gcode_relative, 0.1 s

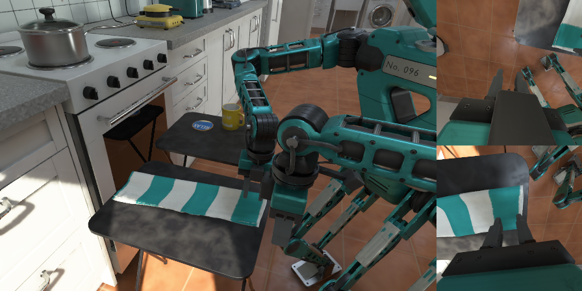R 417 -114 646, 3 -2 -100, -79 61 -4, 31. L 502 103 766, 1 0 -100, -70 -72 0, 28. Camera 756 357 1160, -37 -76 -53, -90 43 1

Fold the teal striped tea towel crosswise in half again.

T1 G91 G1 X-4.8 Y4.7 Z-6.3 A0.3 B0.3 C-1.6 S31.0
